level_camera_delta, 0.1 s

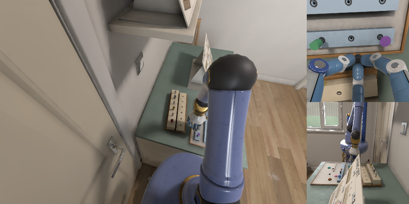R 247 726 354, 4 100 -6, -76 -1 -65, 8, tips 0 -13 146, 11 8 145, -7 4 144. Base. Camera 781, 0 80 60, 100 0 0

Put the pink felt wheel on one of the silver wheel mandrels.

R502498499500501500492t500503499i497497498m500500500
